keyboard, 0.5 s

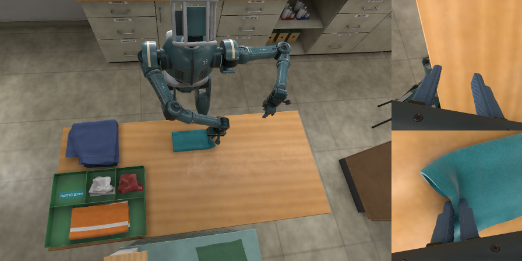R 201 1291 494, -22 98 -3, -97 -22 -11, 9. L 520 1147 610, 0 100 -1, -23 -1 -97, 44. Base. Camera 1323, 7 92 38, 100 -8 0

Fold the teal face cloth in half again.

R> a20 r33 s2 j1 x9
